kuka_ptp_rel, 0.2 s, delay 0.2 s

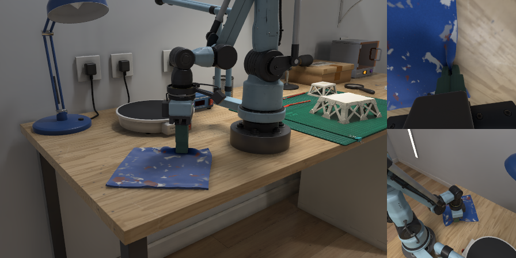R joints 15 2 154 -1 90 27, 211 -60 772, 0 -1 -100, -67 -75 1, 4. Camera 674 582 1084, -58 -75 -32, -79 61 0

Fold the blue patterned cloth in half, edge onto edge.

PTP_REL {A1 -9.00, A2 3.56, A3 -5.36, A4 -4.43, A5 5.45, A6 8.41}
GRIP(0.2)
